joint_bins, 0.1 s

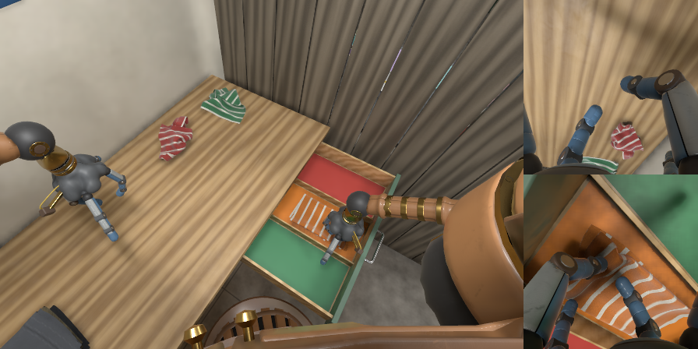R joints 86 65 -142 107 43 -56 7, 371 -409 729, 0 0 -100, 76 65 0, 24, tips 0 -20 179, 131 0 165, 0 24 179, -93 0 180. L joints 64 95 -116 116 84 -59 -27, 581 341 1040, 4 -8 -100, -21 98 -8, 44, tips 0 32 179, 146 0 157, 0 -31 179, -146 0 157. Torso joints 508. Base. Head -15 57. Camera 103 -18 1739, 52 -14 -84, -26 -97 0

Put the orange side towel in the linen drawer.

128 128 128 127 128 128 128 31 128 128 128 129 128 128 128 128 128 128 128 128 128 128 128 128 128 128 128 57 128 128 128 128 128 128 128 128 128 128 128 128 128 128 128 128 128 128
